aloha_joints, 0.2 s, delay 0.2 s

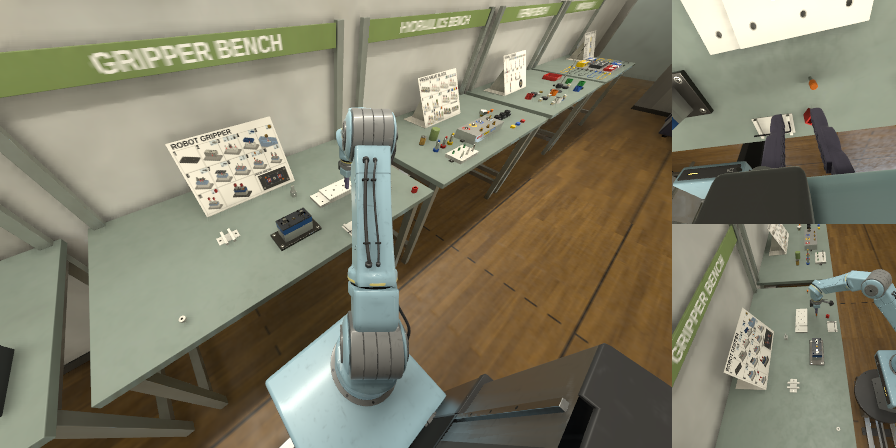R joints 38 44 3 80 -21 67 -54, 542 -354 117, -1 0 -100, 2 -100 0, 27. Torso joints 458. Base. Camera 2 135 665, 54 -42 -73, -62 -78 0
[0.661, 0.763, 0.049, 1.394, -0.363, 1.166, -0.940, 0.38, 0.458, 0.000, 0.000, 0.000]

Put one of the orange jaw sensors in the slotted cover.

[0.704, 0.874, 0.042, 1.350, -0.334, 1.074, -0.933, 0.38, 0.458, 0.000, 0.000, 0.000]
